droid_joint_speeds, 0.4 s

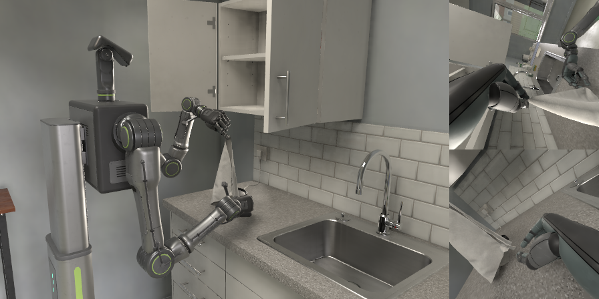R joints -1 2 117 44 -53 39, 578 -109 980, 28 90 -34, 96 -29 0, 3, tips 18 40 147, 19 71 149, 8 52 86, -12 48 77, -25 46 70. L joints 50 6 120 60 -101 -50, 608 7 1262, 57 -36 -74, 24 93 -27, 0, tips 13 -49 149, 20 -62 150, 8 -53 76, -12 -51 68, -26 -49 61. Torso joints 831. Camera -367 -1329 1530, 57 80 -20, 81 -58 0

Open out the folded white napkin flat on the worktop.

[0.07, -0.11, 0.01, -0.13, -0.08, 0.03, 0.95, 0.000, -0.010, 0.003, -0.001, 0.012, 0.004, -0.002, 0.000, 0.010, 0.000, -0.001, 0.010, 0.000, -0.001, 0.008, 0.00, 0.00, 0.01, 0.00, 0.00, 0.01, 1.00, 0.000, 0.000, 0.000, 0.000, 0.000, 0.000, 0.000, 0.000, 0.000, 0.000, 0.000, 0.000, 0.000, 0.000, 0.000, 0.000]
